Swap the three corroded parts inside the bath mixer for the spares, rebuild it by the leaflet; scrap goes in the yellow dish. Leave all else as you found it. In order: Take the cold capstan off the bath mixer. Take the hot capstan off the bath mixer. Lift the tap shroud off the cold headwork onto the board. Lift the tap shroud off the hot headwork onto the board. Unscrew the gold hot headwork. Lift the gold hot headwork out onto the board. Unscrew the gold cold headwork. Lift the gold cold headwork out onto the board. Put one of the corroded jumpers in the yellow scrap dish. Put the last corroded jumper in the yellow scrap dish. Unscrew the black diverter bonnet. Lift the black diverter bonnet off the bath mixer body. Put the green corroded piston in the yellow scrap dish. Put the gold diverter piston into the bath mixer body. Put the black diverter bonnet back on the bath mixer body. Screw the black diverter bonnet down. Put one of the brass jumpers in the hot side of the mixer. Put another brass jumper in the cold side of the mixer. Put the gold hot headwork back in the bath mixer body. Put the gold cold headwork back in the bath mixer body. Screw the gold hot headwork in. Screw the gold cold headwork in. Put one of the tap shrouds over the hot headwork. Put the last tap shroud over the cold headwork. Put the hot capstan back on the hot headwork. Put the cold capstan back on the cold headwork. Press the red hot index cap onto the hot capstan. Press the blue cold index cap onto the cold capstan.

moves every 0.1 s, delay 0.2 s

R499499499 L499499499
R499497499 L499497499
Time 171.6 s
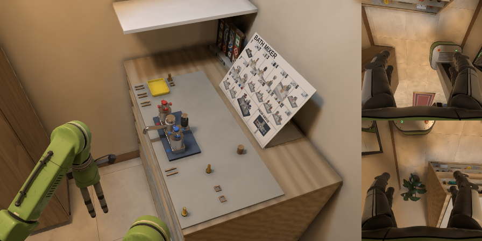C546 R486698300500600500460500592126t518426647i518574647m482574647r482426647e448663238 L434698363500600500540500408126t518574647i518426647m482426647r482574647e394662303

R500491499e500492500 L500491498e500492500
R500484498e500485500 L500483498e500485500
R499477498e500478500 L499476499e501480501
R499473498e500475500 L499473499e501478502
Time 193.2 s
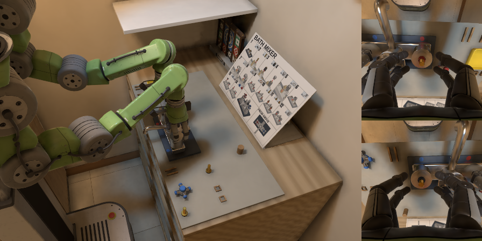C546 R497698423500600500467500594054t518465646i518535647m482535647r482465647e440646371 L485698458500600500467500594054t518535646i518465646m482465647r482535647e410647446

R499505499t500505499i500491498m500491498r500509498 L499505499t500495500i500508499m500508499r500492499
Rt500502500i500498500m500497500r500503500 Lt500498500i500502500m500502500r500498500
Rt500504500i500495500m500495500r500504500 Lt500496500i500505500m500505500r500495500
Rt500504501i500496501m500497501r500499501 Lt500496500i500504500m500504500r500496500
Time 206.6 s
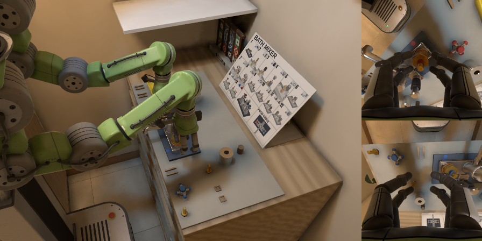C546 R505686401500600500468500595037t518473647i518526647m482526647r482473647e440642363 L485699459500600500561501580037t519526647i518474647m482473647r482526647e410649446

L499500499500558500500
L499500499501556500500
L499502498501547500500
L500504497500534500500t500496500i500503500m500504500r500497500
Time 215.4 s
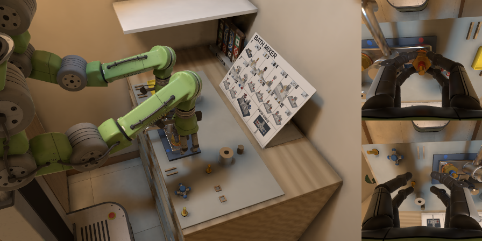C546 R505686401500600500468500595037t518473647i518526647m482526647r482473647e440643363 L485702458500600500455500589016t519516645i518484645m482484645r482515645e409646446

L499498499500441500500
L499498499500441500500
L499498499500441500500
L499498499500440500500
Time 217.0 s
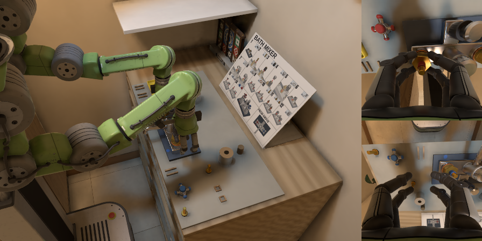C546 R505686401500600500468500595037t518473647i518526647m482526647r482473647e440643363 L485701458500600500526500403021t519519646i518482646m482481646r482518646e409635446

L499493501500513500500t500507500i500492500m500493500r500508500
L498493502501525500500t499505500
L498495502501540500500r500504501
L498497501500553500500t499501501
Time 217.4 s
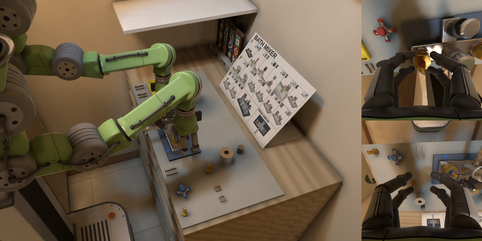C546 R505686401500600500468500595037t518473647i518526647m482526647r482473647e440643363 L485699458500600500508500400035t519525646i518475646m482475646r482524646e409634446

L498498501500558500500
L499499500500559500500
L499499500500559501500
L499499499500559501500
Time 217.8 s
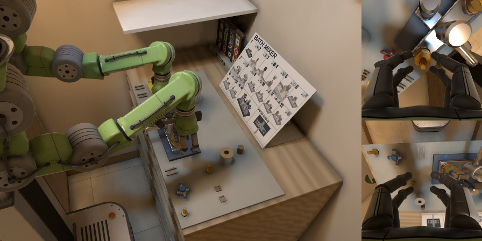C546 R505686401500600500468500595037t518473647i518526647m482526647r482473647e440643363 L485698459500600500433500426037t518526647i518473646m482473646r482526647e408637446

L499499499500559500500
L499500500500559500500
L499500500500558500500
L499500500500559500500
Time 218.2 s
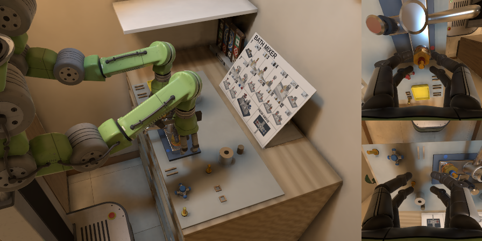C546 R505686401500600500468500595037t518473647i518526647m482526647r482473647e440643363 L485698459500600500400500504037t518526647i518473646m482473646r482526647e409640446

L499499499500559500500
L499499499500559500500
L499499500500559500500
L499500500500559500500
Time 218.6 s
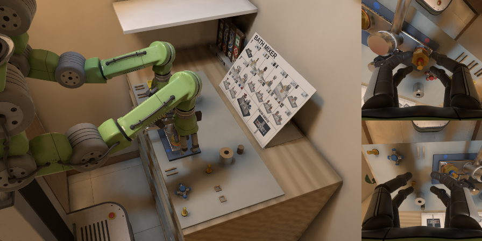C546 R505686401500600500468500595037t518473647i518526647m482526647r482473647e440643363 L485698459500600500448500585037t518526647i518473646m482473646r482526647e409644446

L499500499500559500500
L499499499500559500500
L499499500500559500500
L499499500500559500500
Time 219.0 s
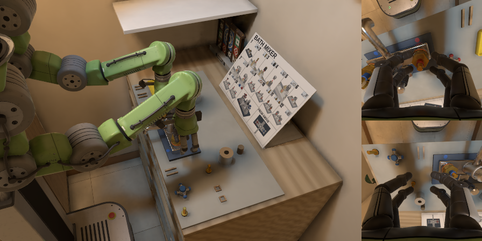C546 R505686401500600500468500595037t518473647i518526647m482526647r482473647e440643363 L485698459500600500521500598037t518526647i518473646m482473646r482526647e409647446

L499500500500559500500
L499500500500559500500
L499499499500559500500
L499500499500557500500
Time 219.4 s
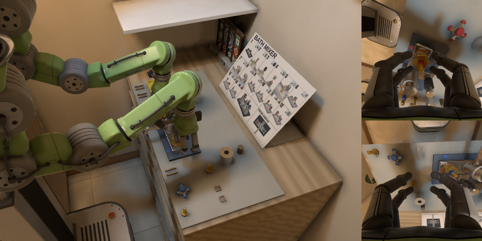C546 R505686401500600500468500595037t518473647i518526647m482526647r482473647e440643363 L485698459500600500588500547037t518526647i518473646m482473646r482526647e410650446

L500502498500547499500
L500505497500534499500t500496500i500502501m500502501r500497500
L500506497500518500500t500494500i500507501m500507501r500495500
L499506498500506500500t500494500i500510500m500510500r500495500
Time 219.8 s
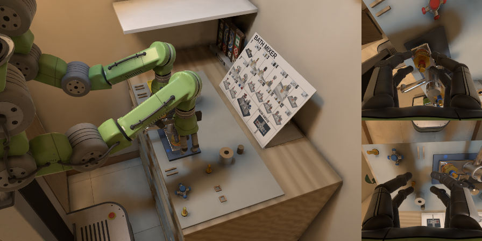C546 R505686401500600500468500595037t518473647i518526647m482526647r482473647e440643363 L485700458500600500597500476034t518524647i518474647m482474647r482525647e411653446

L499504499t500494500i500506500m500506500r500495500
Lt500495500i500505500m500505500r500495500
Lt500499500i500502500m500502500r500499500
Lt500489495i500517493m500518493r500485494
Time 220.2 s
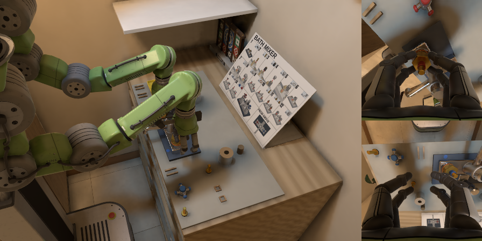C546 R505686401500600500468500595037t518473647i518526647m482526647r482473647e440643363 L485701458500600500597500474021t518519647i518481647m482480647r482520647e411654446

L499500500500498500500t500480490i500529485m500530485r500473487
L499500500500488500500
L499499500501475500500t500482492i500525488m500526488r500478490
L499498500501459500500t500481491i500527487m500528486r500476489
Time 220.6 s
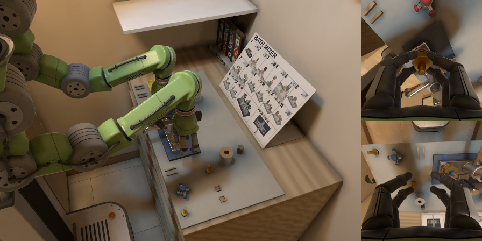C546 R505686401500600500468500595037t518473647i518526647m482526647r482473647e440643363 L485702458500600499598500481016t518517646i518484646m482483646r482515645e410654446

L499498500500447500500t500480491m500529486r500475488
L499498500500442500500
L499498500500441500500
L499498500500441500500
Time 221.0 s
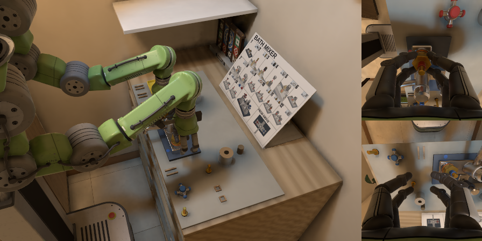C546 R505686401500600500468500595037t518473647i518526647m482526647r482473647e440643363 L485701458500600500587500550016t519517646i518484646m482484646r482515645e410651446

L499498500500441500500t499481492m500527487r500476489
L499498500501441500500
L499499499501441500500
L499499499500441500500
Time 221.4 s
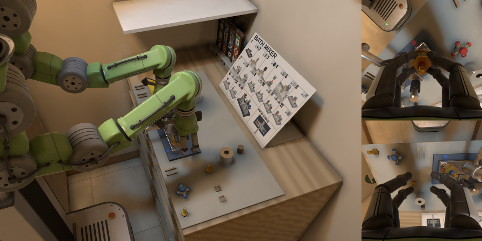C546 R505686401500600500468500595037t518473647i518526647m482526647r482473647e440643363 L485701458500600500507500600016t519517646i518484646m482484646r482515645e409647446

L499498500500441500500t500482492i500525488r500478490e501494500
L499498500500441500500m500526488
L499499499500441500500
L499499499500441499500
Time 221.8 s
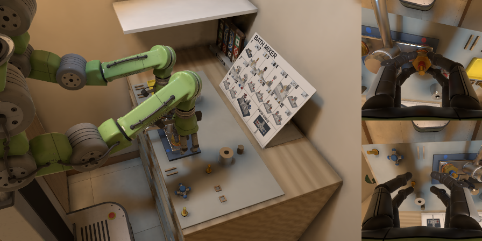C546 R505686401500600500468500595037t518473647i518526647m482526647r482473647e440643363 L485701458500600500436500577016t519517646i518484646m482484646r482516645e409644446

L499498499500441499500i500524489m500525488r500478490
L499498499500441500500
L499499499500441500500
L499499499500442500500
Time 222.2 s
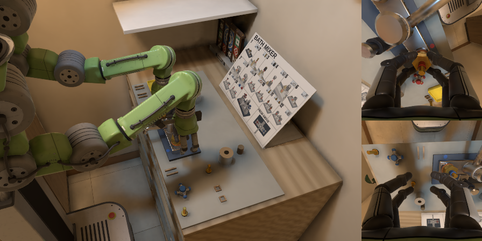C546 R505686401500600500468500595037t518473647i518526647m482526647r482473647e440643363 L485701458500600500401500489016t519517646i518484646m482484646r482516645e409640446

L499498499500441499500e501498500
L499498499500441499500
L499499499500441500500
L499499499500440500500
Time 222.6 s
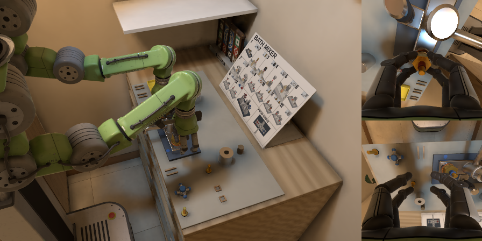C546 R505686401500600500468500595037t518473647i518526647m482526647r482473647e440643363 L485701458500600500435500424016t519517646i518484646m482484646r482516645e409638446

L499498499500442500500t499487494i501518492m501519492r501484493
L500499499500453500500t500495498i500507498m500507498r500494498
L500499499500466500500t500501500i500499500m500499500r500501500
L499499499500482499500t500501500m500499500r500501500
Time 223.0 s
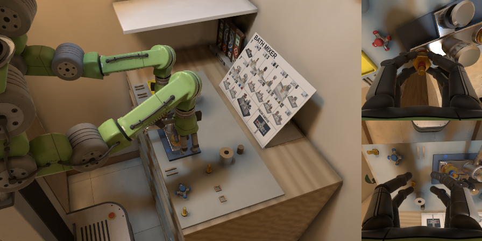C546 R505686401500600500468500595037t518473647i518526647m482526647r482473647e440643363 L485701458499600500510500400017t519517646i518484646m482483646r482516645e409634446

L499499500500494499500t500502500i500499500m500499500r500502500
L500497500500499500500t500502500i500498500m500499500r500502500
L499494500500502500500t500505500i500494500m500495500r500506500
L499493500501512500500t500506500i500492500m500492500r500508501
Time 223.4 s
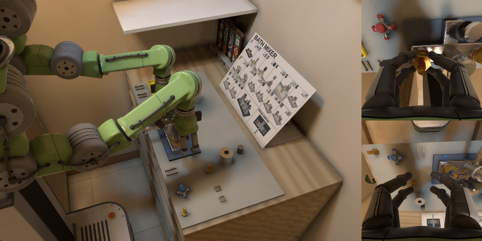C546 R505686401500600500468500595037t518473647i518526647m482526647r482473647e440643363 L485701458500600500526500403022t519520646i518482646m482480647r482519646e409633446

L498493501501524500500
L498495502500539500500m500497500
L498497502500550500500r500501500
L498498501500556500500
